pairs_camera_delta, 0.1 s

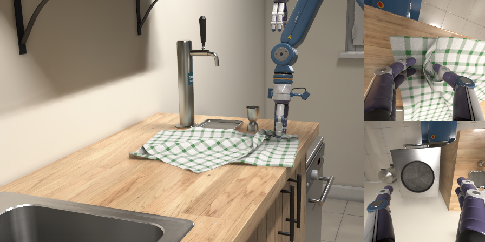R 378 -361 1930, 4 97 23, -40 23 -89, 126, tips 0 -75 146, 12 74 147, -12 74 147. L 298 34 1547, -5 100 5, -23 4 -97, 34, tips 0 26 146, 12 -25 146, -12 -25 147. Camera 1340, -4 -97 -23

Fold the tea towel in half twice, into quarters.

R: position x=+0 y=+0 z=+0 | L: position x=-1 y=-5 z=-3 rotation rx=+0.9 ry=+1.5 rz=-0.2 grip=-6 thumb thumb_x=+0 thumb_y=-5 thumb_z=+0 index index_x=+0 index_y=+5 index_z=+0 middle middle_x=+0 middle_y=+5 middle_z=+0
